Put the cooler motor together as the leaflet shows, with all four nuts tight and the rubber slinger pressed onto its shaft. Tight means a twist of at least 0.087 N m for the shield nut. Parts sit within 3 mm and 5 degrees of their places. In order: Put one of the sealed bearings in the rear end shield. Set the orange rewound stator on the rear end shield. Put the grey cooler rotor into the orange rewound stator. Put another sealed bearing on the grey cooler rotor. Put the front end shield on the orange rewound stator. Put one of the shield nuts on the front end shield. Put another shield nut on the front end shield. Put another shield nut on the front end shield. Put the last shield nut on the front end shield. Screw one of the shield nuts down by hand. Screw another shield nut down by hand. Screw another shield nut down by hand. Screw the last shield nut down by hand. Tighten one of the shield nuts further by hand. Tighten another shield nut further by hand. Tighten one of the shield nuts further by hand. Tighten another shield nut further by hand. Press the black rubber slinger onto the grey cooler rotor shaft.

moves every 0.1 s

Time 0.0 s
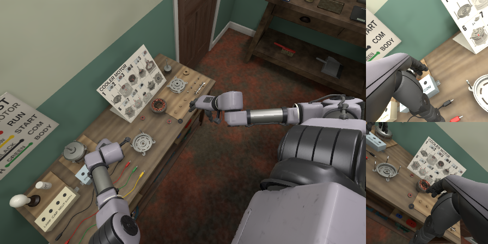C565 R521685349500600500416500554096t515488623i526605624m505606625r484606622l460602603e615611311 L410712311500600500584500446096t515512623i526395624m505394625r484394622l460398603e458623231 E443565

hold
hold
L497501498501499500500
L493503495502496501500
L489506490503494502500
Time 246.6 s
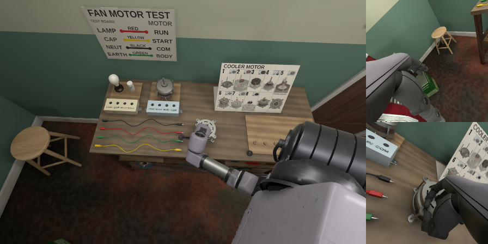C565 R522719334499600500545501589000t514535608i521554610m505544563r488542556l472540551e571651258 L424688164500600500591500458096t515512623i526395624m505394625r484394622l460398603e495607098 E443565

R498499498500540499500t502504499i500496498
R498497499t500499500i500500501m500499500r500499500
R499497500500488499500i500501500m500499500r500499500
R499499501500462499500
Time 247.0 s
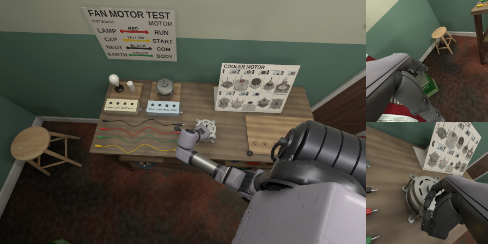C565 R521718333499600501567500574000t514535608i521554611m505544563r488542556l472540551e564652260 L423688164500600500591500458096t515512623i526395624m505394625r484394622l460398603e495607097 E443565

R501501501500448500500t500498500i500502499
R501500502500442500500t500497500i500502499
R500499502500441500500t500495500i500506500m500500502r500500502l500499501
R499499501500442501500t501497500i501506500m500499506r500499505l500499504
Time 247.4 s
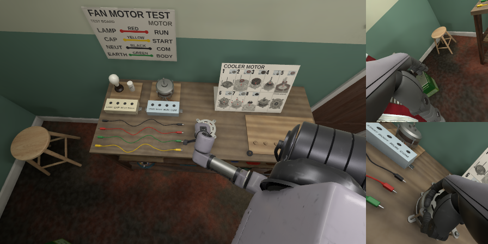C565 R521718334500600499493501600004t514532608i522558610m505544563r488542556l472540551e582648258 L424688164500600500591500458096t515512623i526395624m505394625r484394622l460398603e495607097 E443565

R499500501500444501500t501499500m500500507r500498507l500499504
R499500501500444501500m500500506r500498506l500499505
R499499501500446501500m500500506r500499505l500499505
R499498501500448501500
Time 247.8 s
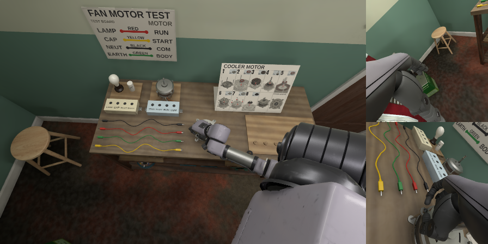C565 R521718334501600499424501565007t515530608i522562610m505543571r489540564l473538557e598643270 L424688164500600500591500458096t515512623i526395624m505394625r484394622l460398603e495607097 E443565

R499499501500447501500m500500503
R498499500499447501500r500500501l500500501
R498499500499447501500
R498499499498445500500
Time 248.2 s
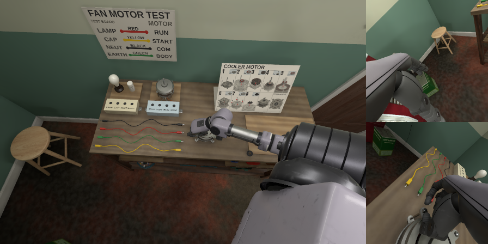C565 R520718334501600501400501494007t515530608i522562610m505543574r489540566l473538559e602636291 L424688164500600500591500458096t515512623i526395624m505394625r484394622l460398603e495607097 E443565

R499499499498443500500
R498498499498443500500
R499499499499441500500
R499499498499442500500
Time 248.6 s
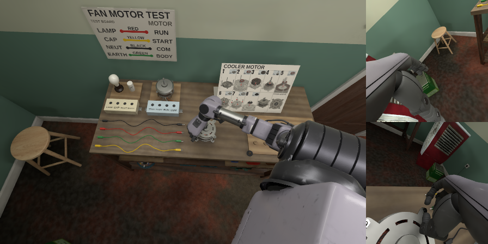C565 R520718334500600501438501422007t515530608i522562610m505543574r489540566l473538559e586640303 L424688164500600500591500458096t515512623i526395624m505394625r484394622l460398603e495607097 E443565

R500500498499443499500
R501502498499443499500
R500503498499449499500t501502501i500497500
R500502498499470498500t501505501i500495500
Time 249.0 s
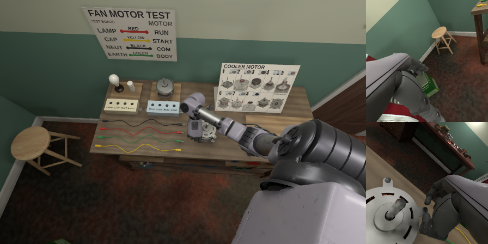C565 R520719333499600501504501400007t515531608i522562610m505543574r489540566l473538559e564646300 L424688164500600500591500458096t515512623i526395624m505394625r484394622l460398603e495607098 E443565

R500500499i499495500
Rt500504500i500495500
Rt500503500i500495500
Ri500495500
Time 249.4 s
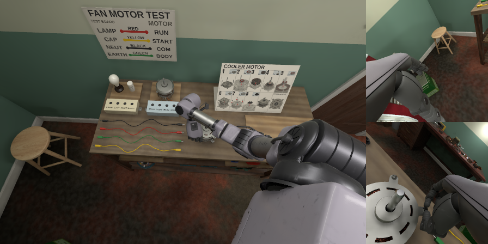C565 R520719333500600500521500402000t516535609i522555610m505543574r489540566l473538559e561647299 L424688164500600500591500458096t515512623i526395624m505394625r484394622l460398603e495607097 E443565

Rt500500498i500498498
Rt501503497i500496496m500500498r500501498l500500499
Ri500496497m500500497r500500497l500500497
Rt501505499i500495498m500500497
Rt500506498i499494497m500500497r500500497
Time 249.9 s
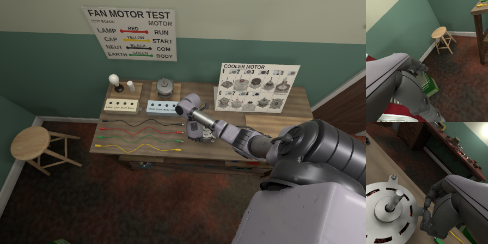C565 R520719333501600500521500402000t516535608i522555610m505543571r489540563l473538557e561647299 L424688164500600500591500458096t515512623i526395624m505394625r484394622l460398603e495607097 E443565

R500500501500507500500i499493497m500500497r500500497l500500498
R500501501500527500500t501507497m500500497l500500498
R500501502501547500500i499492496m500500497r500501497l500500498
R500501503500556500500t501508497i499491495m500500497l500501498
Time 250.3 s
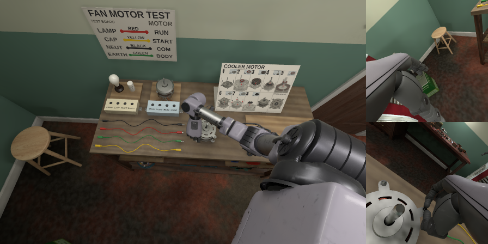C565 R520719333501600501485501401000t515536608i522555610m505543568r489540560l473538555e570645302 L424688164500600500591500458096t515512623i526395624m505394625r484394622l460398603e495607097 E443565

R501501502500557501500
R501501502500558501500t502508497m500500497r500501498l500501498
R501501502500556501500
R501501501500558501500
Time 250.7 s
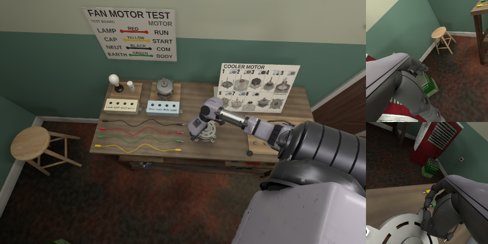C565 R520719334502600500416501445000t515536608i522555610m505544564r488542557l473539552e593638300 L424688164500600500591500458096t515512623i526395624m505394625r484394622l460398603e495607097 E443565

R502502501500556501500m500501499r500501499l500501499
R502502500500555501500
R502501500501553501500
R502501499501553501500
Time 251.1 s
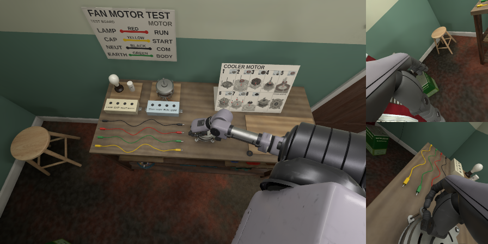C565 R521719335501600498402501521000t515536608i522555610m505544563r488543556l472540551e602638285 L424688164500600500591500458096t515512623i526395624m505394625r484394622l460398603e495607097 E443565

R501502499501552500500
R501502499501553500500
R501502498501552500500
R500502498501554499500
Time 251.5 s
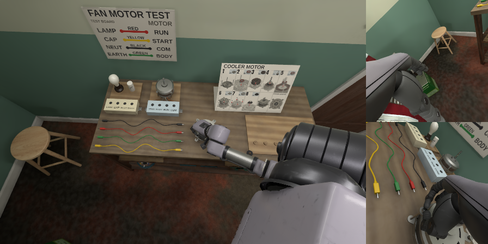C565 R521719335499600498444501583000t515535609i522554610m505544563r488543556l472540551e594644265 L424688164500600500591500458096t515512623i526395624m505394625r484394622l460398603e495607098 E443565

R500502498501556499500
R500502498501556499500
R499502498501557499500
R498502498501558499500
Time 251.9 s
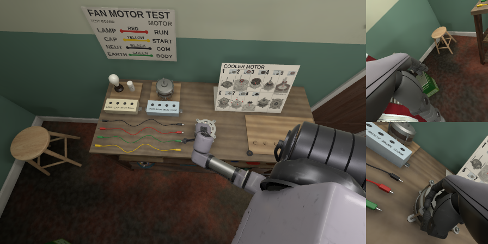C565 R522719334499600499513501599000t515535609i521554610m505544563r488543556l472540551e576650257 L424688164500600500591500458096t515512623i526395624m505394625r484394622l460398603e495607098 E443565

R498502498501557499500m500501499
R498500498500544499500t502504499i500496498
R498498500500519499500t501500500i500499500m500499500
R499498501500491499500t500499500i500501500m500499501
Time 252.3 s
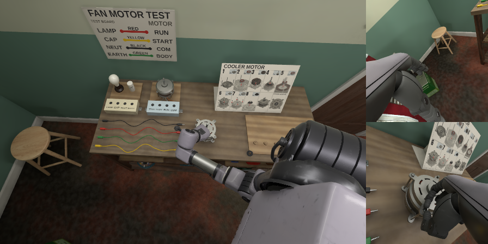C565 R522718333499600500573501568000t515535609i521554610m505545563r488543556l472540551e562652261 L424688164500600500591500458096t515512623i526395624m505394625r484394622l460398603e495607097 E443565

R500499501500464499500t500498500
R501500501500448499500i500502500m500500501
R501500501500443500500t500495500i500507500m500499504r500499504l500499503
R500500502500442500500i501508500m500499507r500498506l501498505
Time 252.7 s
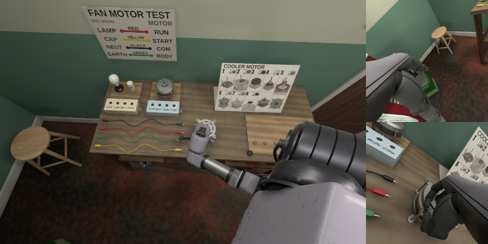C565 R522718334500600500528500596001t515534609i522556610m505544564r488543556l472540551e577650257 L424688164500600500591500458096t515512623i526395624m505394625r484394622l460398603e495607097 E443565

R500500501500441501500t501498500i501505500m500499507r500498507l501498506
R499499501500443501500m500500506r500499505
R499499501500444501500r500499504l500500503
R499499501500446501500m500501503l500500502
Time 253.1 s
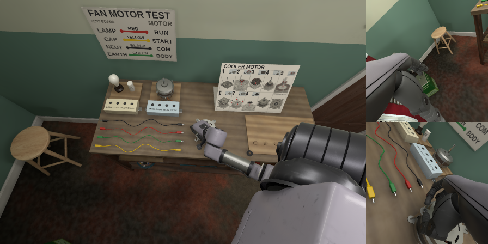C565 R521718334501600499440501580007t515531609i522562610m505543573r489540565l473538558e594644265 L424688164500600500591500458096t515512623i526395624m505394625r484394622l460398603e495607097 E443565

R499499501500446501500
R498499501500447501500
R498499500499447501500
R498499499499447500500
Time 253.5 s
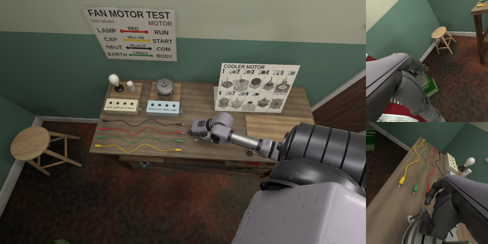C565 R520718334501600500401501515007t516531609i522562610m505544574r489540566l473538559e602638286 L424688164500600500591500458096t515512623i526395624m505394625r484394622l460398603e495607097 E443565

R498498499499445500500
R498499499498444500500
R499499499498442500500
R499499498498443500500
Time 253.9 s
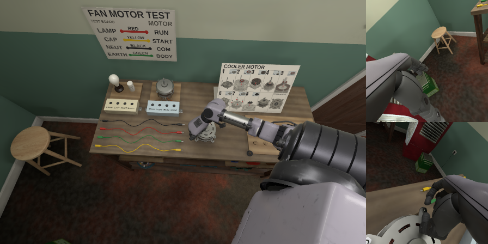C565 R520718334501600501421502438007t516531609i522562610m505544574r489540566l473538559e592638301 L424688164500600500591500458096t515512623i526395624m505394625r484394622l460398603e495607097 E443565

R500499497498443500500
R500500498499442499500
R500502499499442499500
R500503498499448499500t500502500i500498500
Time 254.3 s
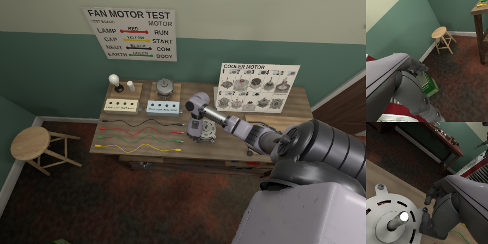C565 R520719333499600501494501400007t516531609i522562610m505544574r489540566l473538559e569645302 L424688164500600500591500458096t515512623i526395624m505394625r484394622l460398603e495607098 E443565

R500501498499468498500t500505500i500495500
Ri500495500
Rt500504500i500495500
Rt500503500i500495500
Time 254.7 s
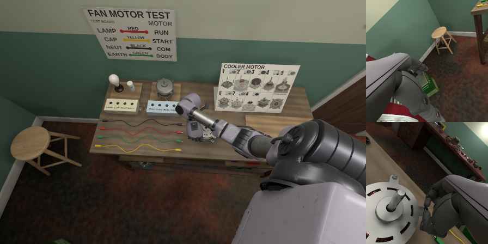C565 R520719333501600500521500402000t516535609i522557610m505544574r489540566l473538559e561647299 L424688164500600500591500458096t515512623i526395624m505394625r484394622l460398603e495607097 E443565

Ri500495500
Rt500500498i500498498
Rt501503497i500496496m500500498r500501498l500500498
Ri500497497m500500497r500500497
Rt501505499i500495498m500500497l500500497
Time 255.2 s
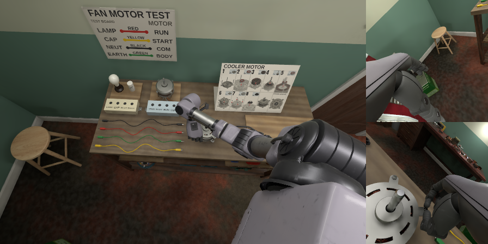C565 R520719333501600500521500402000t516536608i522555609m505544573r489540564l473538558e560647299 L424688164500600500591500458096t515512623i526395624m505394625r484394622l460398603e495607097 E443565

R500500500i500494498m500500497r500500497
Rt501506498m500500497r500500497l500500498
Rt501506497i500493496m500500497l500500498
R500501500500505500500t501507497i500492496m500500497r500501497l500500498
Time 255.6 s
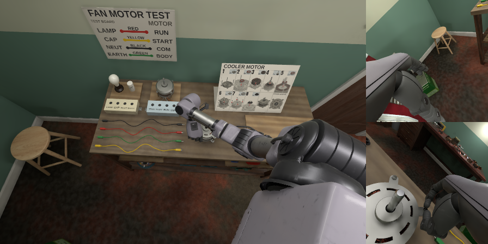C565 R520719333501600500521500402000t516536608i522555610m505544569r489540561l473538555e561647299 L424688164500600500591500458096t515512623i526395624m505394625r484394622l460398603e495607097 E443565

R499501501500525500500
R499502501501546501500t501509496i499491495m500500497r500501498l500501498
R499502502500556501500m500500497r500501498
R499502502500557501500
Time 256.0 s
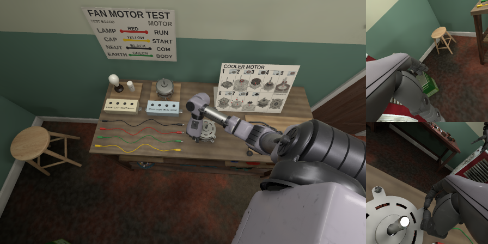C565 R520719333501600501477501403000t515536608i522555610m505544566r488541558l473538553e575643303 L424688164500600500591500458096t515512623i526395624m505394625r484394622l460398603e495607097 E443565

R500501502500558501500t501508497m500501498r500501498l500501498
R500501502500557501500
R501501502500557501500
R501502501500557501500
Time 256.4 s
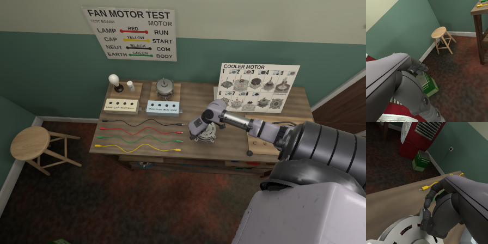C565 R520719334502600500408501462000t516536608i522555610m505545563r488542556l472539551e597637298 L424688164500600500591500458096t515512623i526395624m505394625r484394622l460398603e495607097 E443565

R501502501500555501500
R501501501501553501500
R501501500501552501500
R501501500501550501500
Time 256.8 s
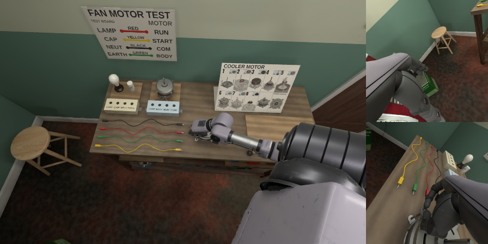C565 R521719334501600499404501529000t515536608i522555610m505545563r488542556l472539551e601639280 L424688164500600500591500458096t515512623i526395624m505394625r484394622l460398603e495607098 E443565

R501501500501551500500
R501501499501551500500
R501502499501552500500
R501502499501555499500
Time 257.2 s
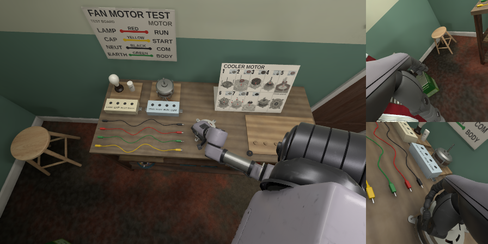C565 R521719334499600499449501586000t515535609i522554610m505545563r488542556l472539551e591645262 L424688164500600500591500458096t515512623i526395624m505394625r484394622l460398603e495607098 E443565

R501502498501557499500
R501502498501557499500
R500502498500557499500
R500502498500559499500
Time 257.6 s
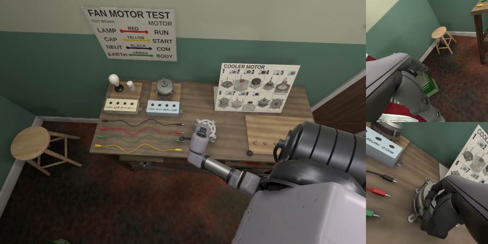C565 R522719334499600500539501592000t515535609i521554610m505545563r488542556l472539551e572651258 L424688164500600500591500458096t515512623i526395624m505394625r484394622l460398603e495607098 E443565

R500500498500546499500t501505498i500495497
R499499498500524499500t501500500i500499500
R499498499500497499500i500501500
R500498501500469499500t500498500
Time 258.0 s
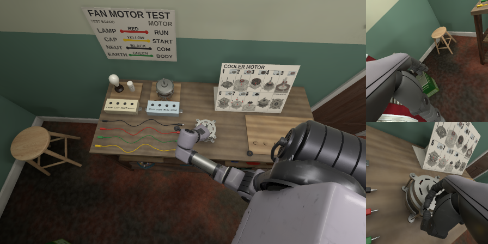C565 R522718333499600500570500572000t515536609i522555610m505545563r488542556l472539551e563652261 L424688164500600500591500458096t515512623i526395624m505394625r484394622l460398603e495607097 E443565

R501500501500450500500t500498500i500501499
R501500501500444500500t500496500i501505500m500499503r500499503l500499502
R500499502500444500500t500495500i501508500m500499507r500499505l500499504
R499499502500443501500t500497500m500498507r500499505l500499505
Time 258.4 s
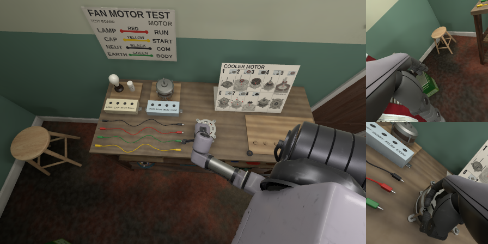C565 R521718334501600499500501600005t515532609i522559610m505544566r488541559l473538553e581649257 L424688164500600500591500458096t515512623i526395624m505394625r484394622l460398603e495607097 E443565

R500500501500443502500t500499500i500503500m500500506r500499506l500499505
R500499501500445502500m500500504r500499505l500499504
R499499501500446501500i500499500m500500503l500500503
R498499502500447501500m500500502r500500502l500500502
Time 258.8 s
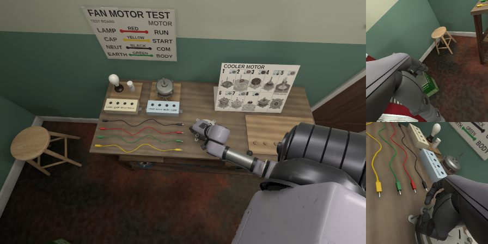C565 R521718334501600499427501569007t515531609i522562610m505543573r489540565l473537558e597643268 L424688164500600500591500458096t515512623i526395624m505394625r484394622l460398603e495607097 E443565

R498499501500448501500
R498499500499448501500
R498499499499448501500
R498499500499446500500
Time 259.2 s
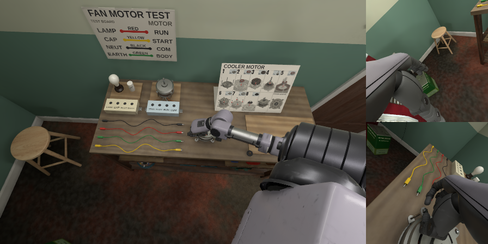C565 R520718334501600501400501500007t515531609i522562610m505544574r489540566l473538560e602637290 L424688164500600500591500458096t515512623i526395624m505394625r484394622l460398603e495607097 E443565

R498499499498443500500
R498498499498443500500
R499498499498442500500
R499499498498443500500
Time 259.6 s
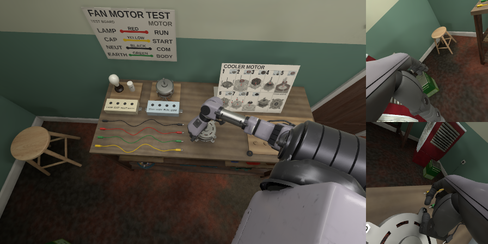C565 R520718334501600501433501426007t515531609i522562610m505544574r489540566l473538560e588639302 L424688164500600500591500458096t515512623i526395624m505394625r484394622l460398603e495607097 E443565

R499500498499442499500
R500501498499443499500
R501502497499444499500t500501500i500498500
R500501498499463498500t500505500i499495500
